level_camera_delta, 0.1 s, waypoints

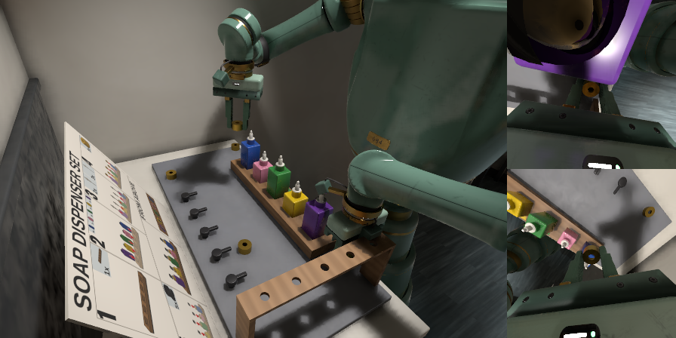R -27 295 667, 0 100 0, -98 -1 18, 29. L 211 466 399, 0 100 0, 88 0 48, 29. Base. Camera 493, 2 54 84, 100 -4 0

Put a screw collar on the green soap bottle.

R505500490500483500471 L500500500500501500471 B500500499
